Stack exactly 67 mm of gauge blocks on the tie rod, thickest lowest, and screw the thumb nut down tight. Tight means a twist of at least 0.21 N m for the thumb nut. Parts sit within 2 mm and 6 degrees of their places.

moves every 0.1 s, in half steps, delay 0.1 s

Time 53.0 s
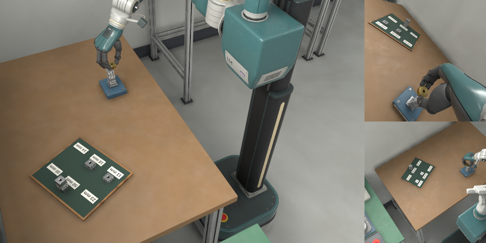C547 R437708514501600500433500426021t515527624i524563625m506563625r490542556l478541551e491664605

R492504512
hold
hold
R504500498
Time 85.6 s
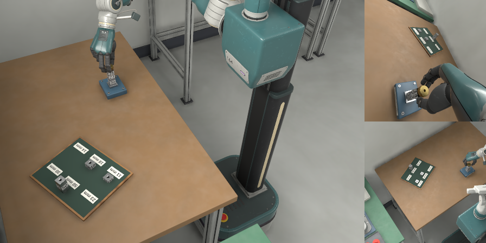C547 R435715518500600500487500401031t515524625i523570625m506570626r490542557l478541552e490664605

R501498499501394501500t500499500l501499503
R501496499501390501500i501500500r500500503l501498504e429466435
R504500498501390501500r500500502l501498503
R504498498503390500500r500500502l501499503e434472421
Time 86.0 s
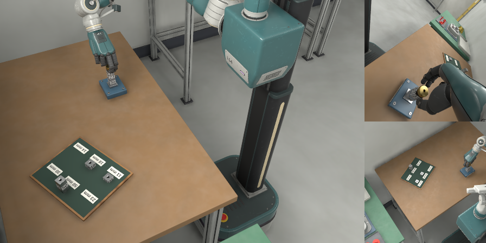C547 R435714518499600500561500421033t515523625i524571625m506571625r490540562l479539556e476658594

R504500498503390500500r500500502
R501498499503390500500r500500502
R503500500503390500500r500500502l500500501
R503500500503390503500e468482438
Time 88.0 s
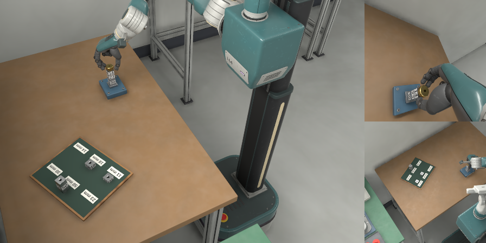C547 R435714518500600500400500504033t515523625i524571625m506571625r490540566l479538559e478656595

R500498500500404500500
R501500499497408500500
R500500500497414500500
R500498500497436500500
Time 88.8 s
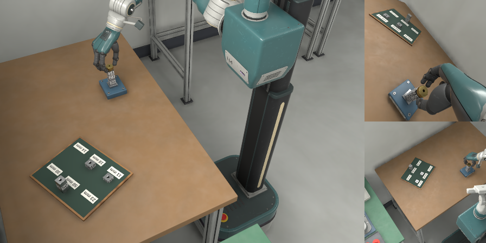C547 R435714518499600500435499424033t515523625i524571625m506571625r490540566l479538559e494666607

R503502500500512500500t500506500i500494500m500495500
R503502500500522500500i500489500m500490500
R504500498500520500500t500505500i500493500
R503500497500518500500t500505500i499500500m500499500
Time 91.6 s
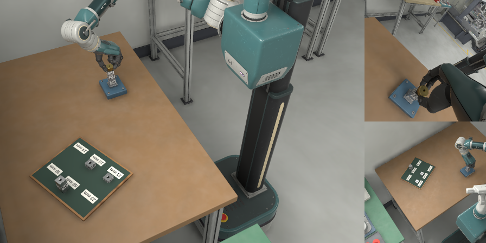C547 R435715518499600500580501560019t514529624i524563625m505563624r490543556l478541551e459647566

R504496498497542500500t507533487m500488495
R504496498497542500500
R503496500500542500500
R503496500500542500500
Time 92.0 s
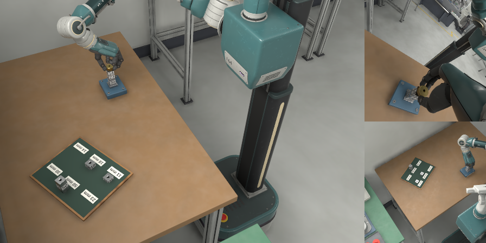C547 R435715518500600500594500533019t514529624i524563625m505563625r490543556l478541551e459649568

R504496498497542500500
R504496498497542500500e511500521
R506496500499542501500
R504496498500542500500
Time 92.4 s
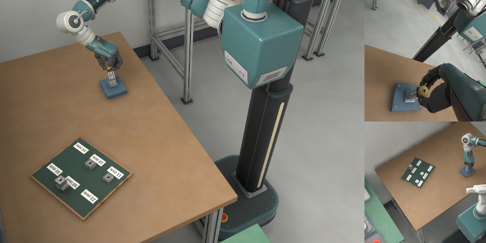C547 R435715518499600500600501503019t513529624i524563625m506563625r490543556l478541551e461649572

R504496498499542499500
R504496498497542500500t510533486m500487494
R504496498499542501500
R504496498499540501500
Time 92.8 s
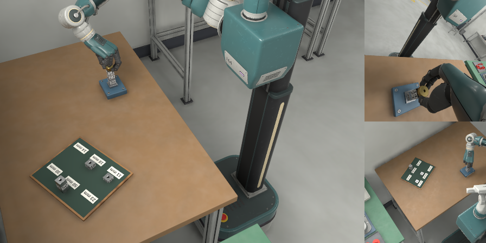C547 R435715518500600500596500473019t512529624i524563625m506563625r490543556l478541551e464651578

R504496498500530500500
R504496498500522500500
R504496498499516501500t513533486i497484494m499486494
R504496498499514501500
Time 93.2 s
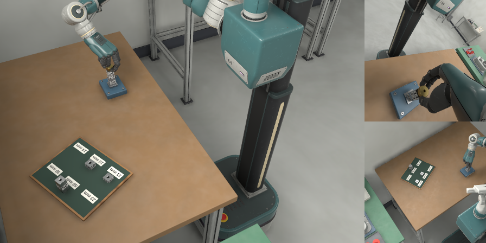C547 R435715518500600500589500454019t511529624i524563625m506564625r490543556l478541551e467652582

R504496498499514501500
R503496497499514501500
R503496497500514500500
R503496497500516500500
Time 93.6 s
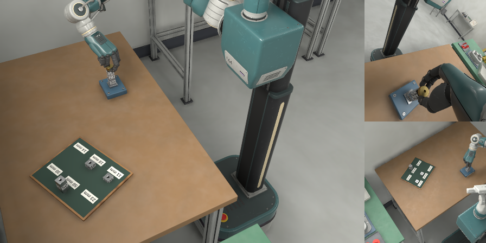C547 R435715518500600500584500446019t513529624i524562625m506564625r490543556l478541551e469653584

R503496497499516501500t512533486m500485493
R503496497499516501500
R503496497500514500500
R503496497500514500500
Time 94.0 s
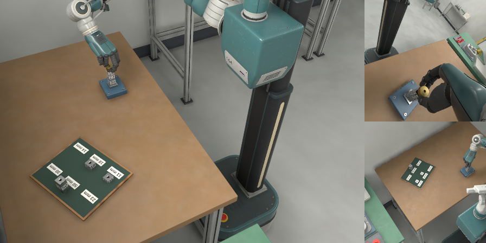C547 R435715518500600500578500437019t513529624i524562625m507564625r490543556l478541551e470653587

R503496497500516500500
R503496497499516501500t513533486
R503496497499516501500
R503496497500516500500e509494508
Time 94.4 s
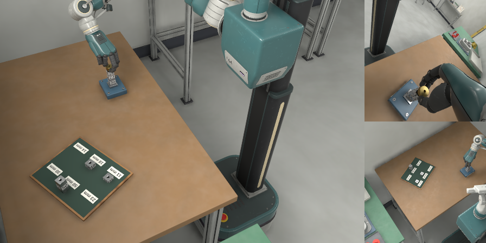C547 R435715518500600500571500430019t513529624i524562625m507564625r490543556l478541551e472654589

R503496497500516500500
R503496497499514501500
R503498500500498500500
hold
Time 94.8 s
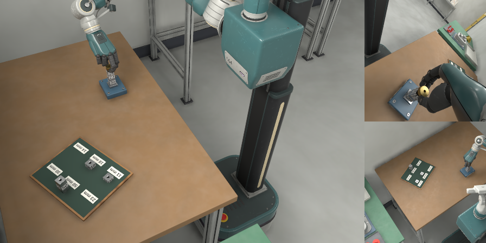C547 R435715518500600499565500424019t514529624i524562625m507564625r490543556l478541551e473654591

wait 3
Rt511529489i497487495m499486494
R504496498t505512497i499494498m499494498
Rt500499500i500501500m500501500
Rt500499500
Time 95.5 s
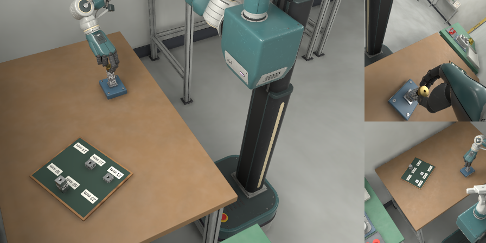C547 R435715518500600500568500426020t514528624i524562625m506564625r490543556l478541551e473653590

Rt501499500i500502500m500502500
Rt501499500i500502500m500502500
Rt501496500i500504500m500504500
R503498500t501491499i500510500m500509500r500498504l501498503
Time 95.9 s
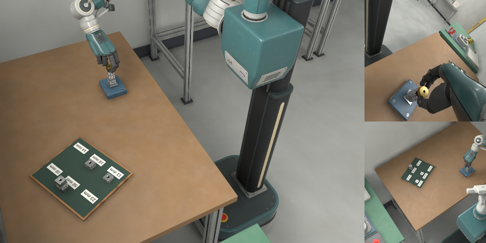C547 R435714518500600500567500426026t514525625i524565625m506567625r490543556l478541551e473653590

R503490500t501487499i500514500m500514500r500499504l501498505
R503478500t500487500i499516500m500515500r500499507
R501458499m500509500r500499505
R503438497r500499505l500500502
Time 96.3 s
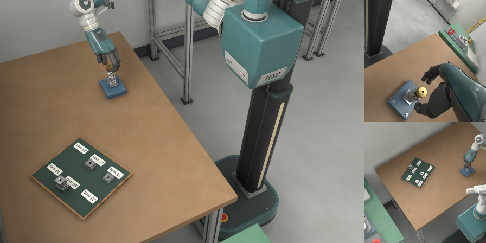C547 R435711518500600500567500426056t515511624i524582625m507583625r490541562l479539556e473653590

R504420498r500500502
R504410498r500500502l500500502
R503414500
R503428500l500500502e501474493
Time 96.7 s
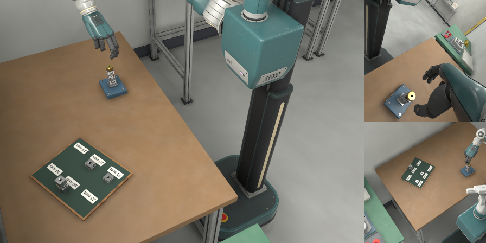C547 R435694518500600500567500426061t515509624i523585625m507584625r490540566l478539558e474650590

R503450500
R504468498
R504484498
Rl501500500
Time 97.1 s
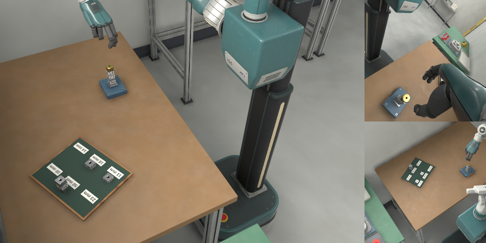C547 R435685518500600500567500426061t515509624i523585625m507584625r490540566l478539559e474646589

hold
hold
hold
hold
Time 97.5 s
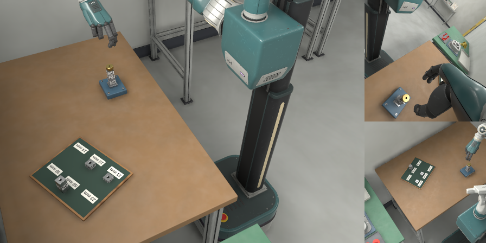C547 R435685518500600500567500426061t515509624i523585625m507584625r490540566l479539559e474646589

hold
hold
hold
hold
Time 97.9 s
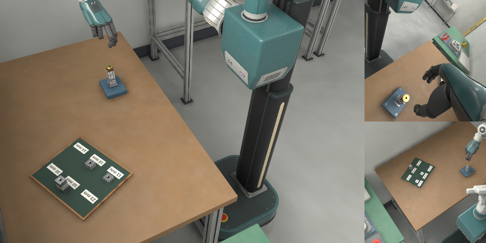C547 R435685518500600500567500426061t515509624i523585625m507584625r490540566l479539559e474646589

done
